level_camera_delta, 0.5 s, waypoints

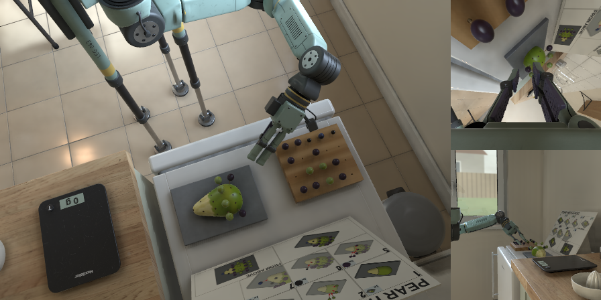R 32 765 255, -56 55 -62, 8 -71 -70, 25. Base. Camera 1699, -6 94 32, 100 6 0

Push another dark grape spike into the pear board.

R561483523557461504500 B500500500
